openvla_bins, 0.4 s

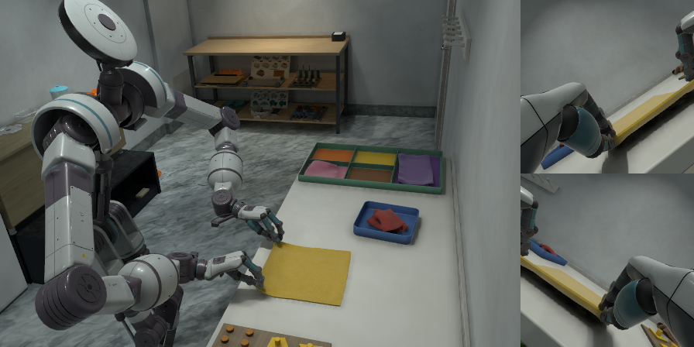R -8 339 1500, 75 60 27, 66 -66 -37, 0, tips 20 48 154, 30 62 155, 5 62 154. L 59 233 1700, 66 75 -2, -56 50 66, 0, tips 21 -47 154, 29 -61 155, 6 -59 154. Base. Camera 1024, -7 -89 -45

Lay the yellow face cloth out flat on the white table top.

107 135 140 127 130 125 0 128 128 128 128 128 128 128 128 128 107 136 138 126 129 125 0 128 128 128 128 128 128 128 128 128 128 128 128
